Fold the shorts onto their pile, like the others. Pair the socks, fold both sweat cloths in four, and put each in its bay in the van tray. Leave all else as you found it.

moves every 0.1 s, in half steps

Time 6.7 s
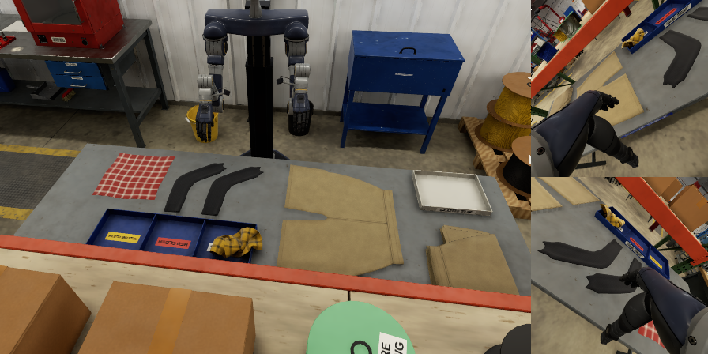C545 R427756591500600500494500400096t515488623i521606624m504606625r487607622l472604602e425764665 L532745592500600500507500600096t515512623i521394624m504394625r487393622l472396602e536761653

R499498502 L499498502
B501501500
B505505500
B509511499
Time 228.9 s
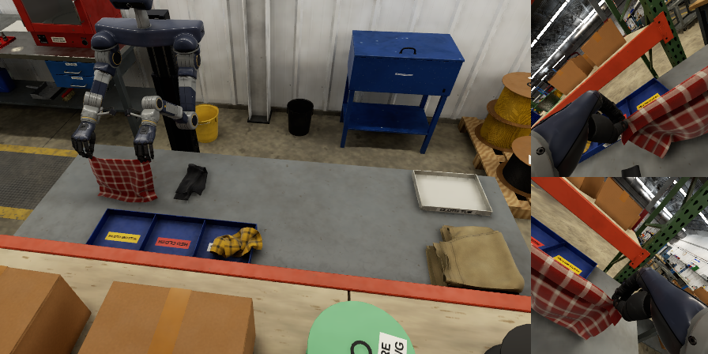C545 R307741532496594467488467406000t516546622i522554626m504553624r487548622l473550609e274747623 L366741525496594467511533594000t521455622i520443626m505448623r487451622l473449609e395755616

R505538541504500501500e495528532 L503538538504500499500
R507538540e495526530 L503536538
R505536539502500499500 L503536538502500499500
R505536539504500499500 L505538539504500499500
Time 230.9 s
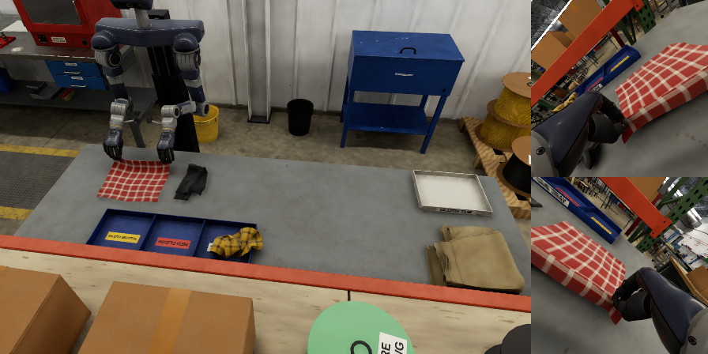C545 R312783576497598479488479403000t516546622i522554626m504553624r487548622l473550609e292772677 L371782569498598479512521597000t521455622i520443626m505448623r487451622l473449609e401772669

R503530538506500500500 L503530538506500500500
R501526534 L503524532
R501518525502500499500 L503518526502500499500m499508496
R503510518e521494521 L503512520502500499500
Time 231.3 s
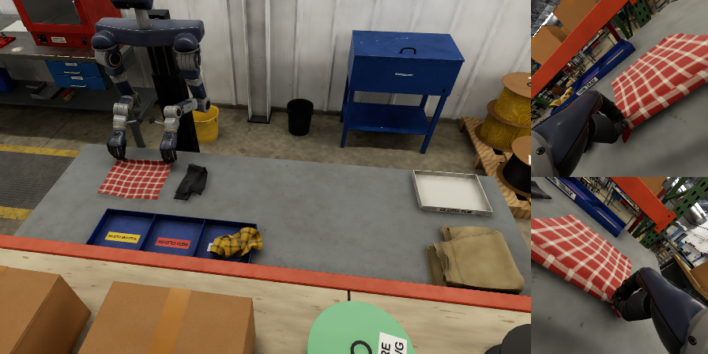C545 R313788583498598482488482402000t516546622i522554626m504553624r487548622l473550609e299771688 L372787576498598482512518598000t521455622i520443626m504450623r487451622l473449609e402771677

R502506509502500501500e512496510 L501506511502500501500
hold
Ll500501500
hold
L499498502
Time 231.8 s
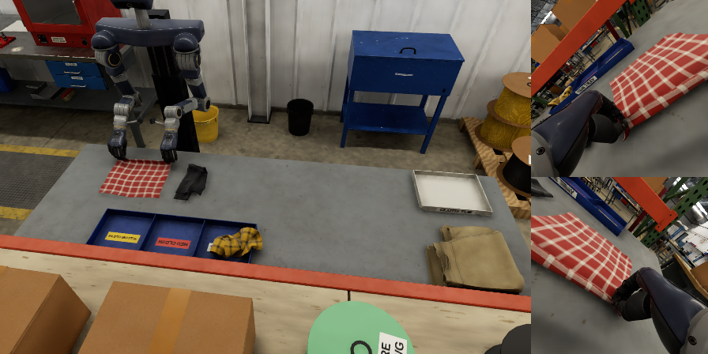C545 R313788583498598482488482402000t516546622i522554626m504553624r487548622l473550609e301771689 L372788576498599483512517598000t521454622i520442626m504454621r487451622l473449609e402770679

hold
R500496506502500501500t503523487i498483492m500495497r500504500l499504501 L501496504t499476487i500519492m500498501r500496500l499496500
R500492506504500499500t501508497i499493497m500499500r500506500l499506501 L500490506504500499500t496492497i501510497m500493503r500494500l500495500
R499478498507500498500t500485502i499510499m500512501r500515500l500517501 L499478502509500498500t494515502i502494499m500481504r500488500l498485500
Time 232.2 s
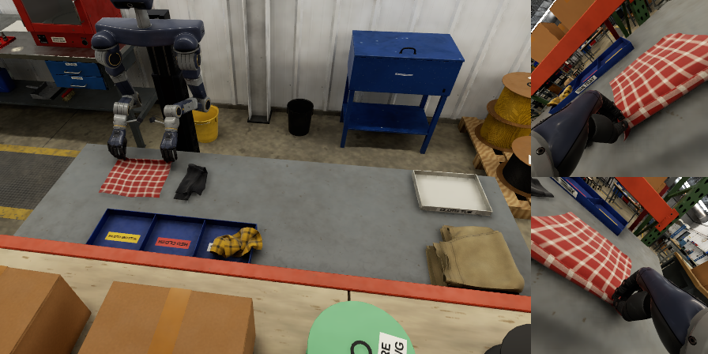C545 R313788584498599484488484402000t516546622i522555626m504553624r487551622l472553609e300771688 L372787577498599484512516598000t521455622i520442626m504453622r487448622l472447609e402771678

R497464489509500498500t499472503i499521500m500518501r500524500l500522500 L496466491509500498500t494528502i502483499m500476503r500478500l500481500
R494466477509500498500t500462502i498524499m500525500l500520500 L493468473509500498500t494537500i501476498m501472501r500476500l500477500
R493474467509500498500t500477500i500519499m500518500r501511500l499516499 L491478460506500500500t498522500i500482500m500481501
R491484460506502500500t500492499i500507499m500509500r500508499l501509499 L490486455506502500500t500508500i500493501m500491501l501490500
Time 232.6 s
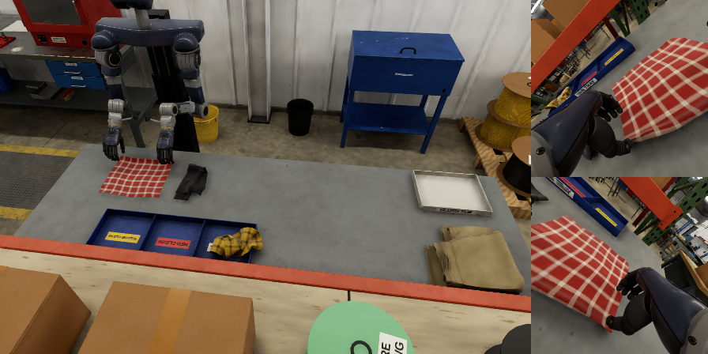C545 R311781577499600491488491401053t515512624i521580625m504579625r488574622l471579610e287772671 L370781570499600491512509599053t514488624i521419625m504420625r487422622l472421610e400772664

R491490458506502500500t500501500i501501500 L489490453506502500500t501499501i499500501r500497500
R491498460507502498500i500499501 L489498453506500500500
R488506461506502500500r500502500 L488510457506502500500
R488516463504500499500t500501500 L488520461504502499500t500499500
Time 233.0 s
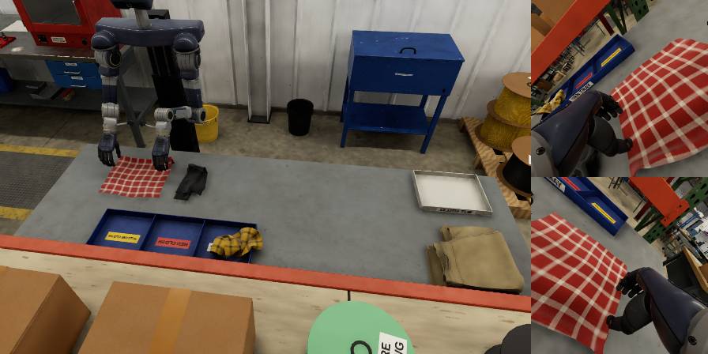C545 R309781568499600496486496401051t515514624i521580626m504580625r487580621l473582609e279769657 L368782560499600497514503599051t515486625i521420626m504420626r487420622l473418610e399771650

R491522466504500499500 L490524464504500499500
R495526474 L494526471
R497526480 L498526479500500500500
R499522489500500500500 L501522488500500500500
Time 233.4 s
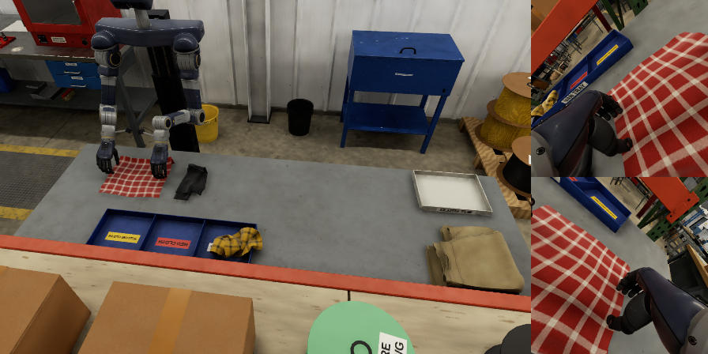C545 R308787562499600499486499401051t515514624i521580626m504580625r488580621l473582609e278767653 L366788554500600499514501599051t515486625i521420626m504420626r487420622l473418610e398770645

R500516494 L502516492
R501510498e493498496 L501508496
Re493498496
R499498502
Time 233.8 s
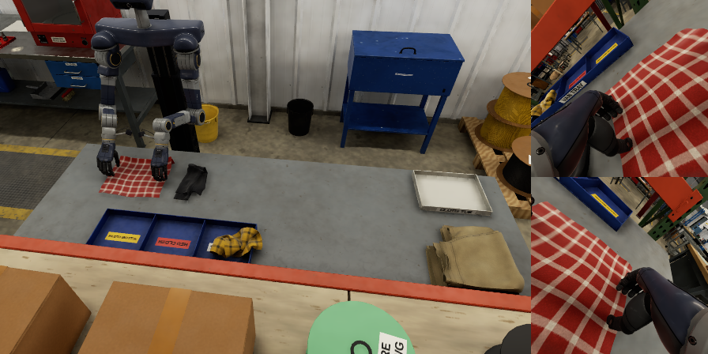C545 R308789562499600499486499401051t515514624i521580626m504580625r488580621l473582609e277767653 L367790553500600499514501599051t515486625i521420626m504420626r487420622l473418610e398770645

hold
L499500502
R501502504 L498504506
R502508509 L497508512
R502510507 L497508510
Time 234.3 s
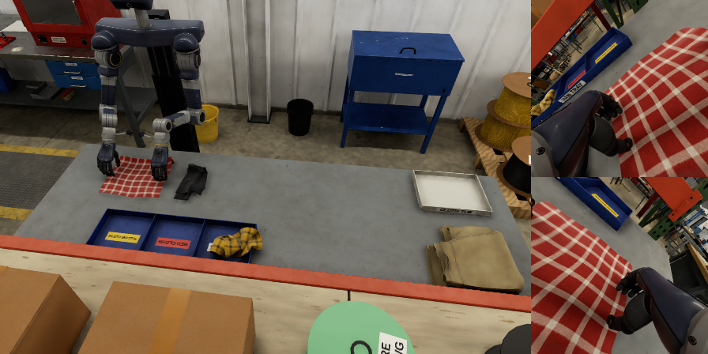C545 R308790562499600499486499401051t515514624i521580626m504580625r488580621l473582609e278767654 L366791553500600499514501599051t515486625i521420626m504420626r487420622l473418610e398770646

R503510505 L501510504
R501508502 L501510502
R500508500 L501512502
R500510500
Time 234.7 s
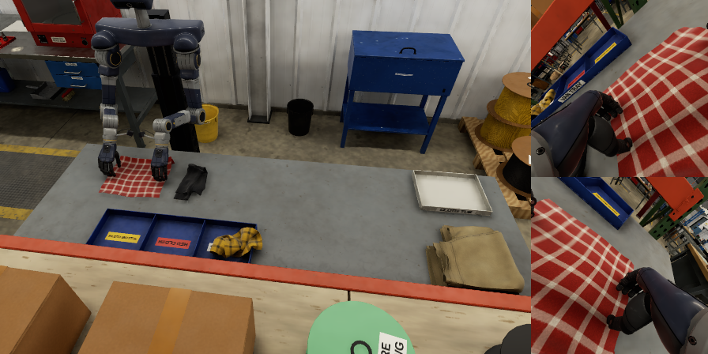C545 R308791563499600498486498401051t515514624i521580626m504580625r488580621l473582609e278768655 L366791554500600499514501599051t515486624i521420626m504420626r487420622l473418610e398770647

Rt500503500i500497500m500497500r500497500l500497500 L501510502t500497500i500504500m500503500r500503500l500501500
R500508500t501510500i500495500m500498500r500494500l500495500 Lt501490499i500505499m500503499r500506500l500506500
Rt502522496i500489498m500495499l500495500 L501508502t502479496i500511498m500506498
R499508502500500500500t503531493i500484497m500492499r500496500l500496500 Lt502471493i500513497m500508498r500505500l500505499
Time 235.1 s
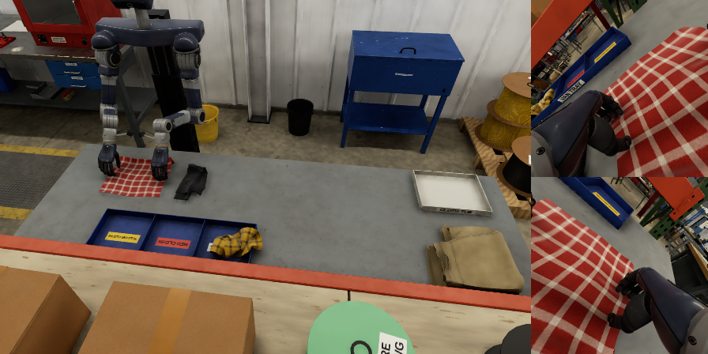C545 R308791563500600499486499401044t515518624i521576626m504578625r488576621l473578609e278768655 L366792554500600499514501599043t515482624i521424625m504423625r487424622l472422610e398770646

R499506502t502525493i500486497m500491498r500495500l500495500 Lt502476494i500512498m500508499r500505500l500504499
Rt499487503i500505501m500499501r500499500l500499500 L501504502t501489497i500508499m500506500r500506500l500505500
R501504504t498482506i500507503m500501502r500498500l500498500 L501504504t498517505i500495502m500499502r500502500l500502500
Ri500508503m500501502 L501506504i500492503m500498503
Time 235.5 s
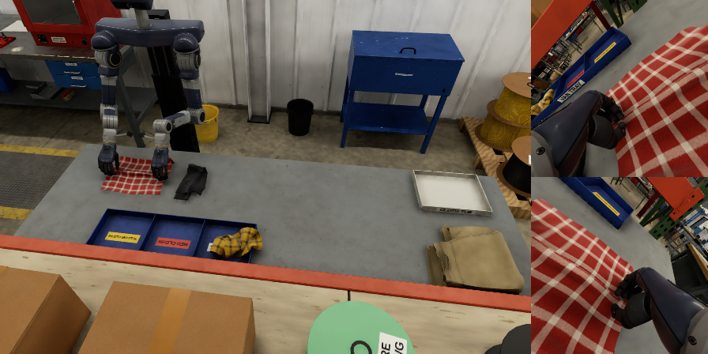C545 R308792563500600498486498401024t516530623i521568624m504571624r488572621l473574609e278768655 L366792554500600498514502599010t517460620i521437623m504432623r487431622l472428609e398771647

R501508502t499497502i500501501m500499501r500497500l500496500 Lt498514505i501495503m500499502r500502500l500502500
Rt500501500i500498500m500499500r500494500l500494500 Lt500501501i500498501m500498501r500504500l500504500
Rt501514497i500491498m500496499r500494500l500494500 Lt501489498i500505499m500502499r500505500l500505500
Rt503525492i500485496m500493498 Lt502480494i500510497m500505498r500504500l500504500
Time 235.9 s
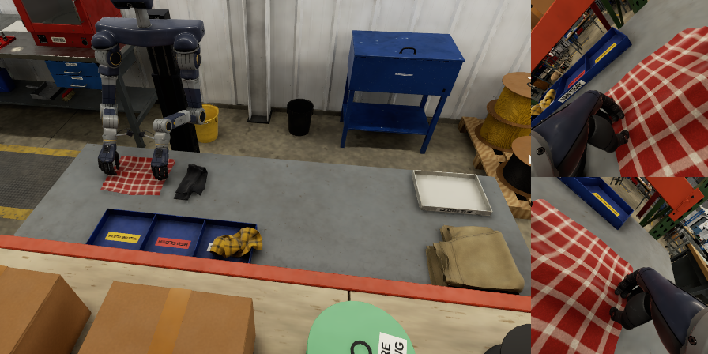C545 R308792563500600498486498401023t515530623i521567625m504569625r488566621l473568609e278768655 L366792554500600498514502599023t515470623i521433625m504431625r487434622l472432609e398771647

Rt503526490i500485496m500492498r500498500 Lt502479493i500510497
R501506504t503522489i499487495m500492498r500497500l500497500 Lt503476489i500513496m500507498
Rt502519491i499488496m500494499r500497500l500497500 Lt503480490i500512496m500507499r500502500l500502500
R501506504t503521489i499486495m500494499r500496500l500496500 Lt503478488i499514495m500507499l500502500
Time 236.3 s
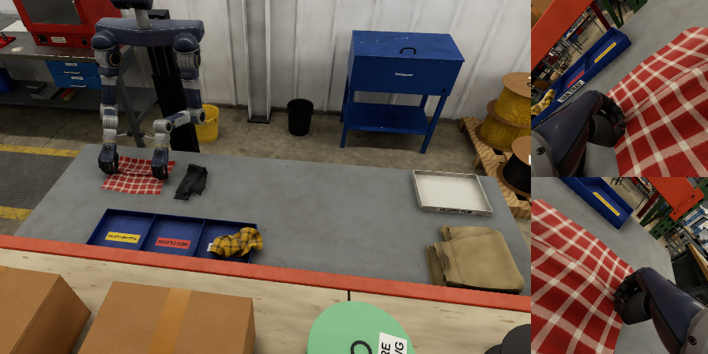C545 R308792563500600498486498401000t516547619i520559623m504560622r488563621l473565609e278768655 L366792554500600498514502599000t517453619i521441623m504439622r487436622l472434609e398771647

Rt503519490i500485495r500497500l500497500 L501508502t503478488i499515495m500505499r500503500l500503500
R499508502t502516492i500485496r500496500l500496500 Lt502481490m500504499r500504500l500504500
Rt503518491i500484495m501495499 Lt503480489i499516495
Rt503519490i499484494m501495499r500497500l500497500 Lt503478487i499518494m500504499r500503500l500503500
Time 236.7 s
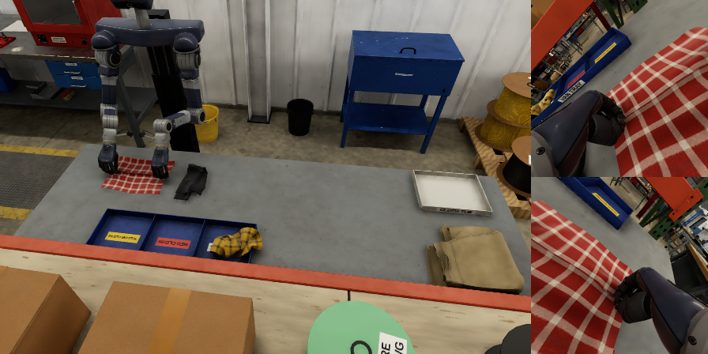C545 R308792563500600498486498401000t516548619i521558624m504558623r488558621l473560609e278768655 L366792554499600498514502599000t517452619i521440624m504443622r487441622l472439609e398771647

Rt504522488i498482493m500494498r500497500l500497500 Lt503476486i499519493m500505499r500502500l500502500
Rt504525485i498480491m500493497 Lt504475485i499520493r500502500
Rm500493497 Lt504474484i499520492m500505498l500502500
Rt506526484i501479491m501493497r500499500l500499500 Lt504473484i500521492m500506498r500502500
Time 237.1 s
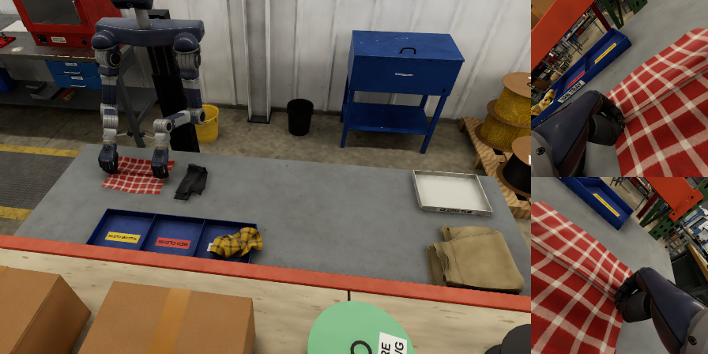C545 R309792563500600498486498401000t514549619i518558624m504557623r488555621l473557609e278768655 L366792554499600498514502599000t516453620i519441624m504444622r487443622l472441609e398771647

L503510503l501502500
Ri502478491m501492497r500499500 Lt504472483i500521491r500502500
Lt503472483m501506498l500502500
Rl500499500 L499510504i496522491
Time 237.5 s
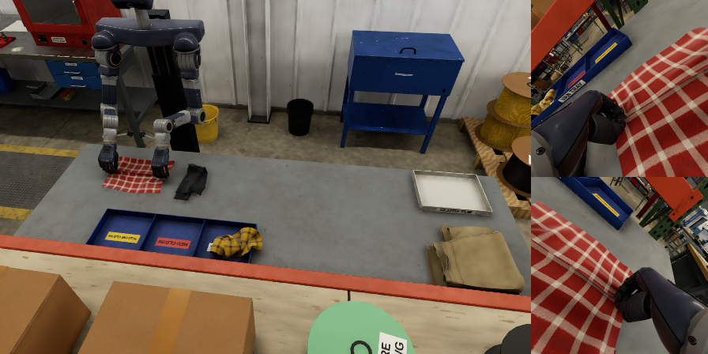C545 R308792563500600498486498401000t514548619i519558625m504557623r488555621l473557609e278768655 L366792554499600498513502599000t518452620i524441625m504446623r487445622l473443609e398771647

Rt506527484r500499500 Lr500501500
Lt503472482m500506497r500501500l500501500
Ri500478490 Lt503471482r500502500
R500500500500500500500t506527483i500477490m501491496l500499500 L500500500500500500500i495522490
Rr500499500 Lm501506497l500501500
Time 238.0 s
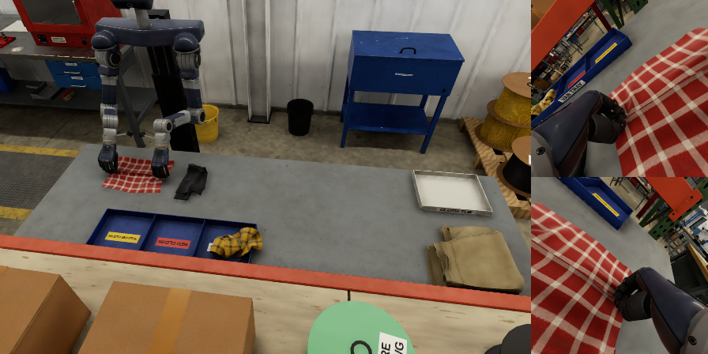C545 R308792563500600498486498401000t516549620i522558625m504557624r488554621l473556609e278768655 L366792554499600498513502599000t518452620i525442625m504447623r487447622l472444609e398771647

Lt502471482i495523490
Rt504527483l500499500
hold
Ri497477490 Li498524489
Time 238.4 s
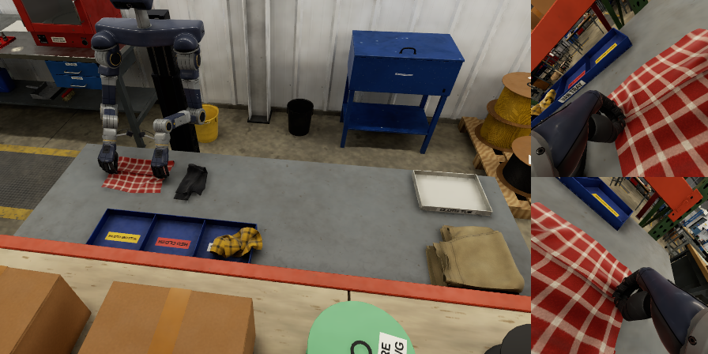C545 R308791562500600498486498401000t516550620i523557625m504556624r488553621l473554609e278768655 L366792553499600498513502599000t517451621i521441626m504447623r487447622l472445609e398771647

Rm501491497r500499500
R499498502m501491496 L499500502
Rt504528482i496477489l500499500
Ri496477489m500490495r500499500 Li499525489
R502500501
Rt504527483m500491496 Li499524489
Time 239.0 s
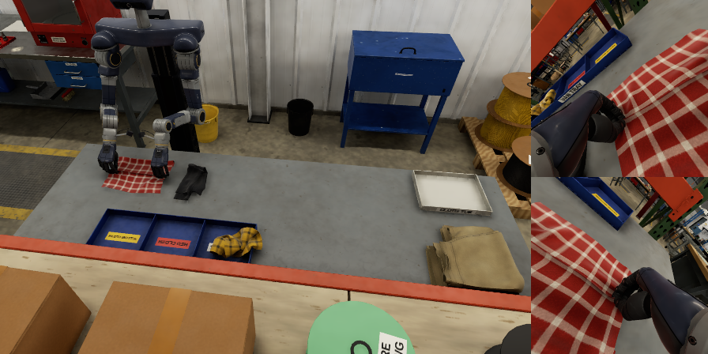C545 R308791562500600498486498401000t516550620i523557625m504555624r488551621l473553609e278768655 L366791553499600498513502599000t517451621i520441626m504447623r487447622l472445609e398771647

Rt502517491i497484493m500495498r500502500l500502500 L502500501t502482490i500518493m500503499r500498500l500498500
R499500502t500499501i498495498m501500500r500506500l500506500 Lt499501500i500507498m500498502r500495500l500495500
Rt499486504i498501500m500504501r500508500l499507500 Lt498514503i500501499m500494502r500493500l500494500
Rt499484504i498502500l500506500 Lt497516503i499500499m500494502l501495500
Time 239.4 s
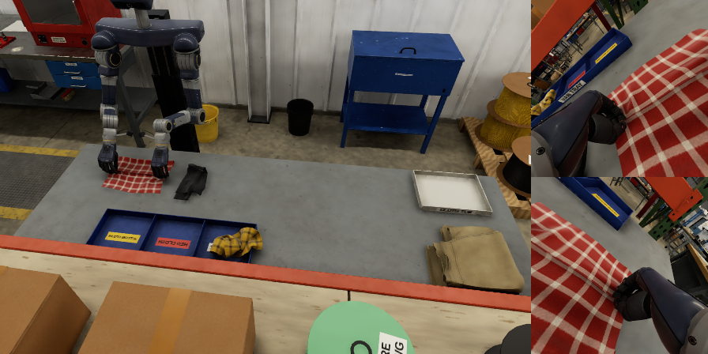C545 R308791562500600498486498401000t515543622i521558626m504557625r488558621l472559609e278768655 L366792553499600498513502599000t516458622i521442625m504443625r487442622l472440609e398771647

Rt500483504m500504501 Lt497516503m500494501
Rt500493502m500502501 Lt499507502m500498501l500499500
Rt500497501 Lt500502501
Rm500499500 Lt501496499m500501500r500505500l500504500
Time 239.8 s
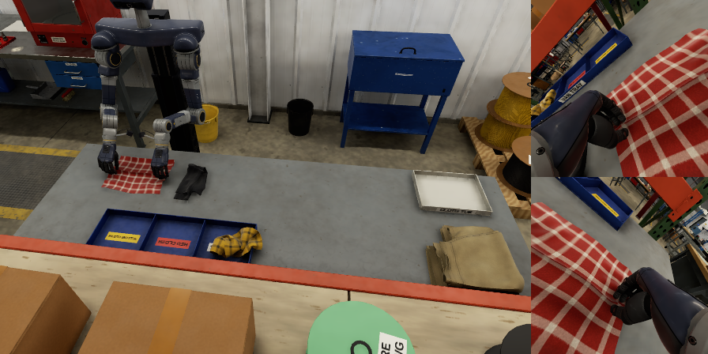C545 R308791562500600498486498401011t515534625i520560626m504560626r488560621l473561609e278768655 L366791553499600498513502599012t515467625i521441625m504440625r487440622l472439609e398771647

Ri501500500 Lt501491497i500503499m500502499l500505500
Rt500495500i501504500m500504500r500505500l500505500 L499500502t501490497i500504499m500502499
Rt500493500i500505500m500505500 Lt500497499i500501500m500500499r500499500l500499500
Rt500493500i500504500 Lt500507502i500495501m500496501r500493500l500493500
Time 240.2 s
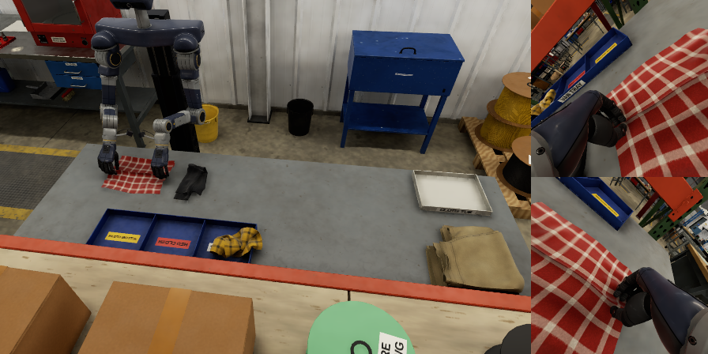C545 R308791562500600498486498401018t515530624i521563626m504563625r488564621l473566609e278768655 L366792553499600498513502599002t516460622i521443624m504442624r487444622l472442609e398771647

Rt500494500 Lt499511502i500493501m500494501r500491500l501492500
Lt499510502i500494501l500493500
Lm500496500l500496500
hold
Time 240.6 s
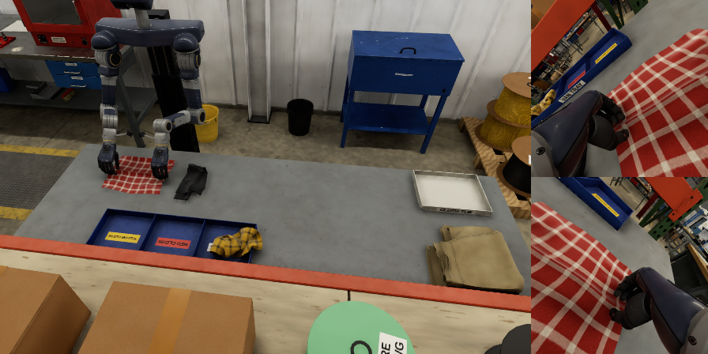C545 R308791562500600498486498401022t515527624i521564626m504564625r488564621l473566609e278768655 L366791553499600498513502599018t515469624i521436625m504436625r487436622l472434609e398771647

Rt500499500 Lm500499500
Rt501494500i500505500m500505500r500505500l500505500 Lt500506500i500496500m500496500r500496500l500496500
Rm500506500 Lt501508500i500495500m500496500r500495500l500495500
Rm500506500 Lt501508500
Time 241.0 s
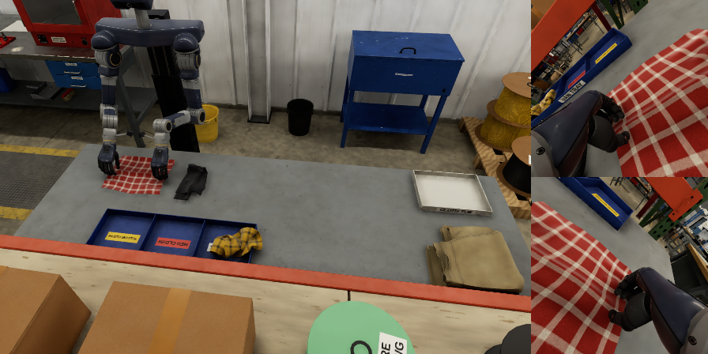C545 R308791562500600498486498401031t515523624i521568626m504569625r488569621l473571609e278768655 L366791553499600498513502599028t515475624i521432626m504432625r487432622l472429609e398771647

Rt500497500m500502500l500502500 Lt501506500
Rt500493500i500505500m500505500r500506500l500506500 Lt500508500i500495500m500496500r500495500l500495500
Rt500492500i500505500 Lt500509500i500494500m500495500r500494500l500495500
Lm500495500
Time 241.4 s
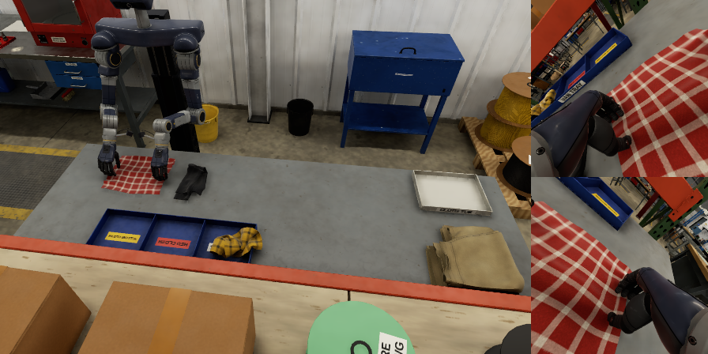C545 R308791562500600498486498401041t515517624i521573626m504573625r488574622l473576609e278768655 L366791553499600498513502599041t515483624i521427626m504427625r487426622l472424609e398771647

Li500498500l500498500
Rt500492500i500506500m500506500r500505500l500505500 Lt500507500i500495500m500494500r500495500l500494500
Rm500508500
Rt500493500
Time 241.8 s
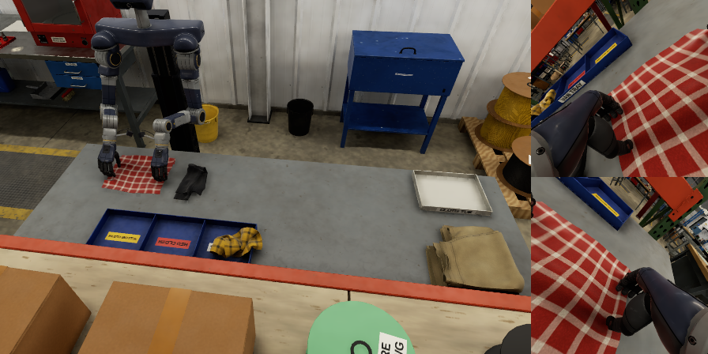C545 R308791562500600498486498401053t515511624i521579626m504579625r488579622l473581609e278768655 L366791553499600498513502599053t515490624i521422626m504421625r487421622l472419609e398771647

Rm500502500
Rt500498501m500499500 Lt501500500
Rt499500501
Rt500506501i500498500r500495500l500495500 Lt500495500i500502500m500501500r500506500l500506500
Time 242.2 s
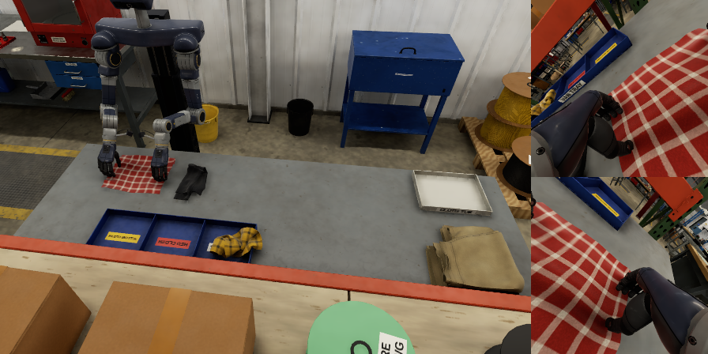C545 R308791562500600498486498401055t515510625i521579626m504579625r488579622l473581609e278768655 L366791553499600498513502599054t515490624i521421626m504421625r487421622l472418609e398771647

Rt500512499i500495499m500499499 Lt500490500i500505500m500502500
Rt501518498i500492499m500497500 Lt501486499i500506499m500503499
R501502502500500500500t501517498i500492499m500496500r500497500l500497500 L501500502i500505499m500503499r500503500l500503500
R501500504502500501500t500508499m500496500r500496500l500496500 L500500506502500499500t500495500i500503500m500504500r500504500l500504500
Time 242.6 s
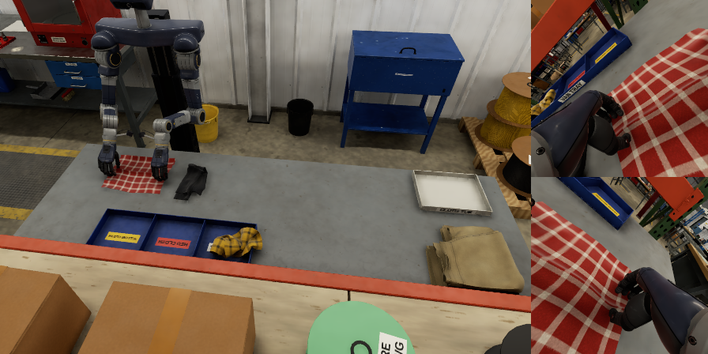C545 R308792563500600499486499401031t516527623i521571625m504576625r488574622l473576609e278768655 L366792554500600498513502599036t516477623i521427625m504424624r487427622l472425609e398771647

R501494511t500502500i500497500m500496500r500494500l500495500 L501494511i500502500r500504500l500504500
R500490515t500498500m500496500r500494500l500495500 L500490513t499511501i500493501m500496501r500492500l501492500
R501492517t500497501l500496500 L501494517t499509500l501491500
R503496518t499487502i500510501m500506501r500511500l500510500 L501496519t500507500
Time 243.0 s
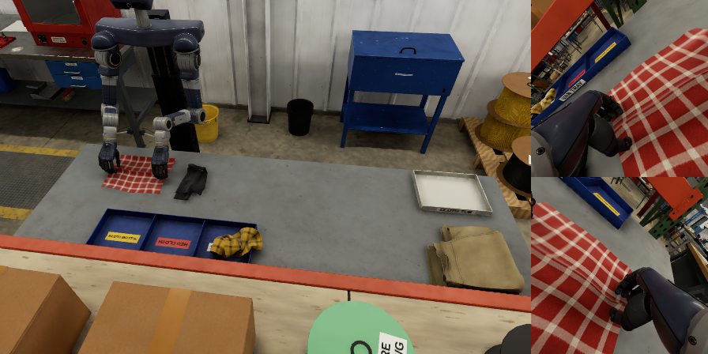C545 R309790565500600499486499401030t516526623i521569625m504572625r488568622l473570609e279768657 L366790557500600499513501599048t515485624i521422626m504421625r487421622l473419609e398771648

R501498511t499488501 Ll500498500
Rm500506500 L501500504
Rl500503500
hold
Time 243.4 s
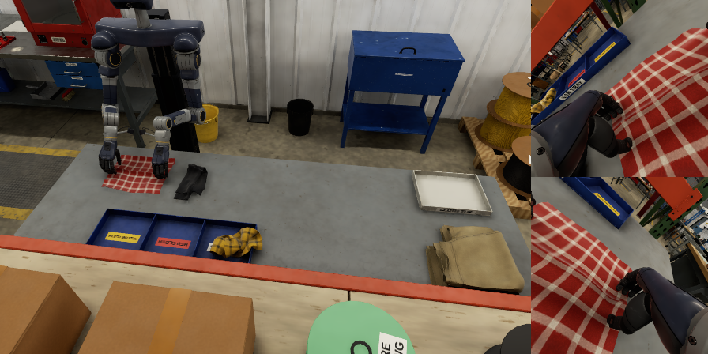C545 R309790566499600499486499401049t515515624i521579626m504579625r488580622l473582609e279769658 L366791557500600499513501599050t515486624i521421626m504421625r487420622l473418609e398771649

R500498506 L501498504
R503498524 L502496515
R504498537 L502496521
R503496526 L502498515
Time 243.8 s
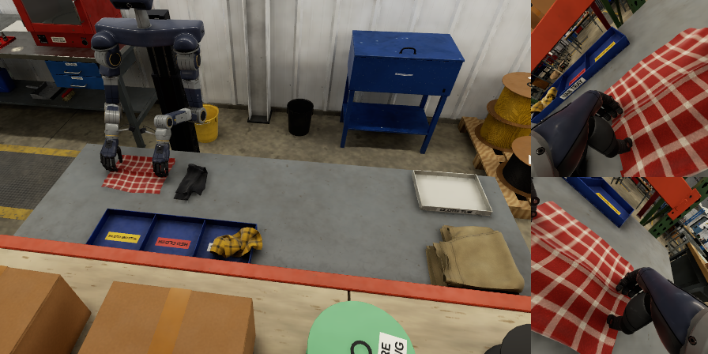C545 R309790571500600499486499401049t515515624i521579626m504579625r488580622l473582609e281770662 L367790560500600499513501599050t515486624i521421626m504421625r487420622l473418609e399771651

R502498509 L500498506
hold
hold
hold
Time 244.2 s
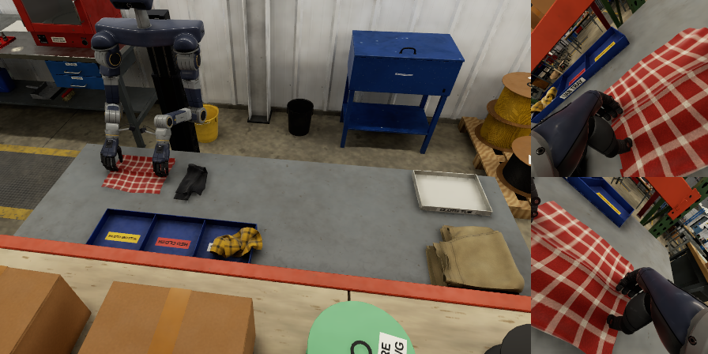C545 R309790571499600499486499401049t515515624i521579626m504579625r488580622l473582609e282770663 L367790560500600499513501599050t515486624i521421626m504421625r487420622l473418609e399772652

hold
R499500502 L501502502
R499506502 L501506502
R499510502 L499508502
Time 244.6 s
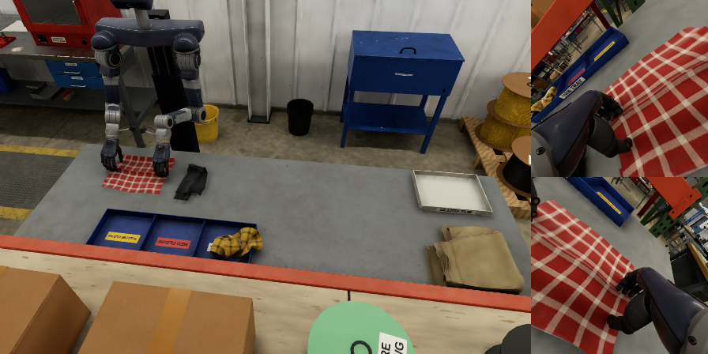C545 R309791571500600499486499401049t515515624i521579626m504579625r488580622l473582609e282770663 L367791560500600499514501599050t515486624i521421626m504421625r487420622l473418609e399772652

R499510502 L499510502
R501508502 L499508502
R501510502t501502500i500499500m500499500r500499500 L501510502t500498500i500502499m500501500r500501500
Rt501505500i500497500r500494500l500494500 Lt500495500i500504499r500507500l500506500
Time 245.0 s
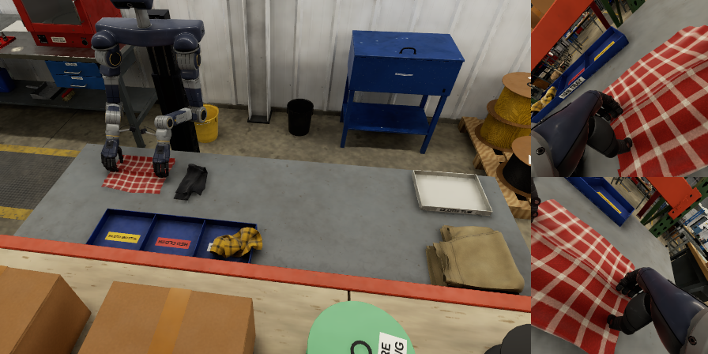C545 R309791571500600499486499401049t514515624i521579626m504579625r488579622l473582609e282770664 L367792560500600499513501599049t515485624i521422625m504421625r487421622l473418609e399772653

R500508500t501514499i500493499m500497500 Lt501485499i500508499m500504500
Rt502522496i500489498m500495499r500495500l500495500 L500508500t502477496i500511499m500506499l500505500
Rt502521496i500489498m500494499r500496500l500497500 Lt502477496i500511499m500507499r500503500l500503500
Rt502519495i499488498m500492499r500495500l500495500 Lt502479494i500513498m500509499r500505500l500505500
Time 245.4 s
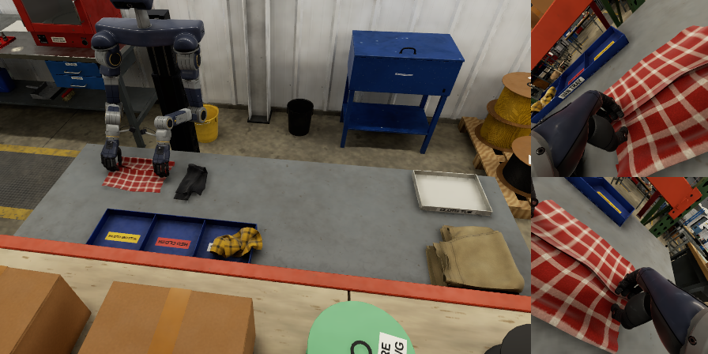C545 R309792571499600498486498401019t516536621i521567624m504573624r488573622l473575609e282770663 L366792560500600499513501599017t517463621i521434624m504428624r487428622l472425610e399772652

Rt501508498i500493499r500494500l500494500 Lt500492498i500508499r500507500l500507500
Rt500505499i500494499m500494500r500494500l500494500 Lt500498500m500505500r500507500l500508500
R501504504t499499502i500498501r500495500l500495500 L501506504t499505503r500506500l500507500
R501506504t499495502i500500501r500496500l500496500 Lt499506503i500500501m500501501r500505500
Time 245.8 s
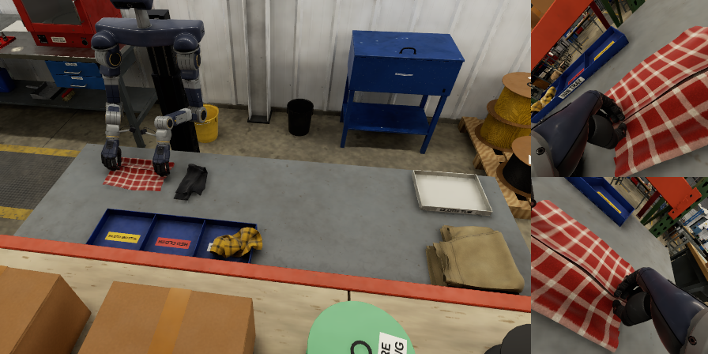C545 R309792571499600498486498401007t516541620i521562623m504566623r488566622l472568609e282771664 L366792560500600498513502599008t516460621i521440623m504435623r487436622l472434610e399772653

Rt499494503i500501501m500500501r500496500l500496500 Lt499507502i500498501l500503500
R501508502t499494502m500500501r500496500l500496500 L501508504t499506502r500503499l500503500
Rt500495502i500502501 Lt499505502i500498501m500500501
Rt500495501r500499500l500499500 Lt500505502i500498501r500501500l500501500
Rt499493503i500505502m500502502r500503500l500503500 Lt499506502i500496501m500498501r500496500l500496500
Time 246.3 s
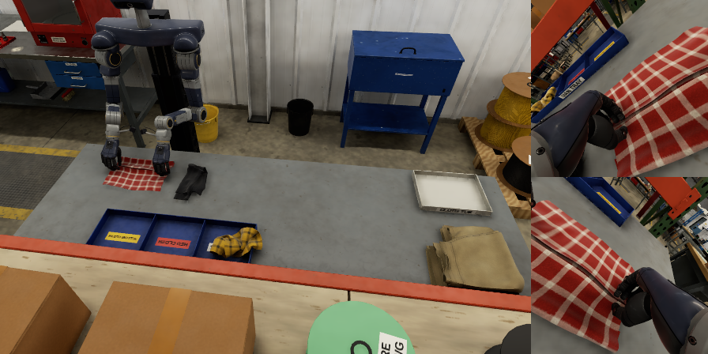C545 R309792571499600498486498401012t516537622i521562624m504565624r488561622l472563609e282770664 L366792560500600498513502599012t515464622i521439624m504435624r487439621l472438610e399772653

Rt500496502i500503501m500502501r500501500l500501500 Lt500503501i500498501m500499501r501500500l501500500
Rt500504499i500499500m500499500 Lt500498500i500501500m500501500
R501510504t501512496i500493498m500496499r500497500l500497500 Lt501492498i500504499m500502500r500502500l500502500
R501508504t501510497i500494499m500497500l500498500 Li500504499
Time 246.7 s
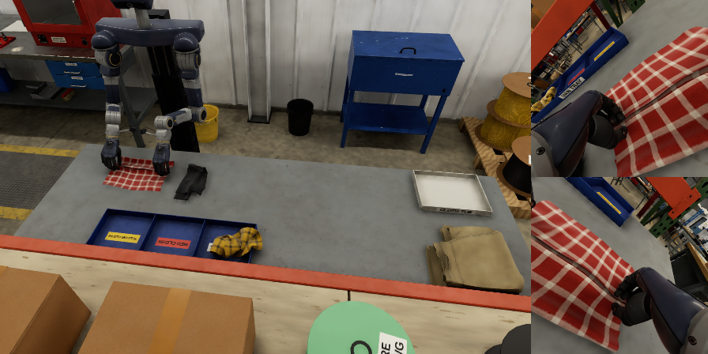C545 R309792571499600498486498401008t516539622i521561624m504564624r488562622l472564609e282771664 L366792560500600498513502599009t516462622i521439624m504436624r488439621l473437610e399772653

Rt502516494i500491498m500496499 L501508502t502485494i500508498m500504499r500501500l500501500
Rt503521490i499488496m500494498r500499500l500499500 Lt502482492i500510497m500505499
Rt504527485i499483493m500492497r500499500l500498500 Lt503474486i499515494m500508498r500502500l500501500
R501508502t504528484i499481492m501492497r500498500 Lt504472484i499517493m500507497l500502500
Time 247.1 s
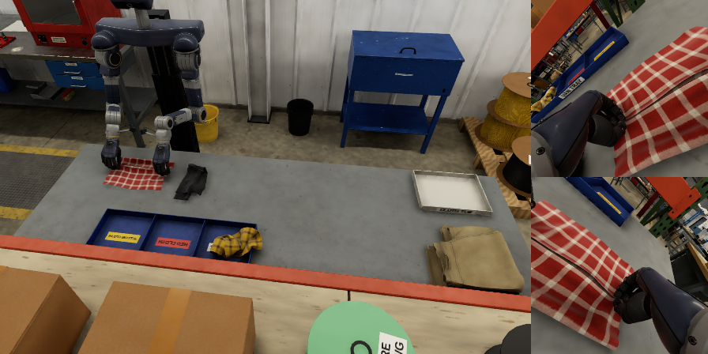C545 R309792571500600498486498401001t516545620i520560624m504561624r488560622l472562609e282771664 L366792560500600498513502599000t516456621i521442624m504441623r488440621l473438610e399772653

Rm501492497l500498500 L501508504t504472484i499518493m500506498r500502500
Rt505528484i500480492m501491497r500498500l500498500 Lt504472483i499519492m500506498r500502500l500503500
Rm500491497r500498500 Lt504472483i499520492r500503500
Ri498480492m500490497l500498500 Lt504471483i500521492m501506498l500502500
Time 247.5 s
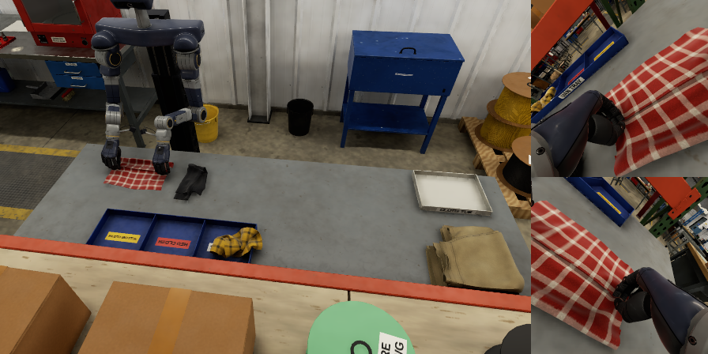C545 R309792571500600498486498401000t515547620i524559624m505560624r488558622l472560609e282771664 L366792560500600498514502599000t515454621i517441624m504444623r488443621l472441610e399772653

Rt505528483i496480492m500490496r500498500l500498500 Lm501506498r500502500l500502500
Rr500498500 Lt505471482i502522491
Ri500478491 Lt506470481m501507497r500502500l500502500
Rm501490496l500499500 L503510503i500523491
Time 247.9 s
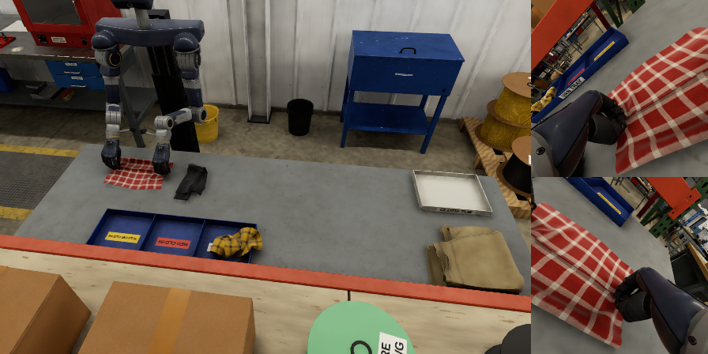C545 R309792571500600498486498401000t513548620i520559625m504559624r488555622l472558609e282771664 L366792560500600498513502599000t519454621i526443624m504446623r488445621l472443610e399772653

Rt507528483r500499500 Lt502470481i493521491r500502500
Rl500499500 Lm500506497l500501500
Lt502469481
Li494522491m500506498
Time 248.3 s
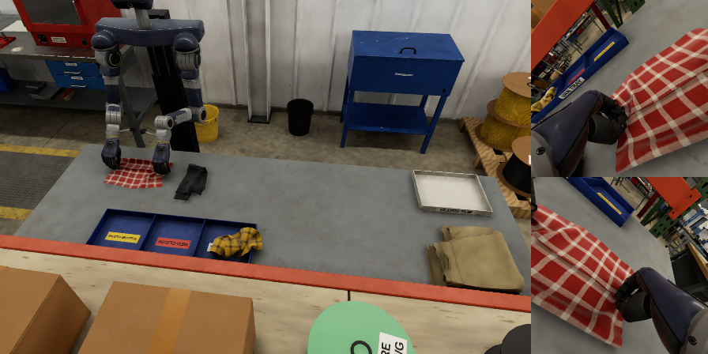C545 R310792571500600498486498401000t512547620i518559625m504559624r488555622l472557609e282770664 L366792560499600498514502599000t518454621i525443625m505446623r488447621l472445610e399772653

R498500501502502501500 L504504501502502499500
R498488501502504501500 L506492500502504499500t503468480i495523490r500501500l500501500
R497472497502504501500t508529482i502477490 L507474498502506499500m500507497
R496456493500506500500m500489495r500499500l500499500 L506456495501506498500i497524489l500502500
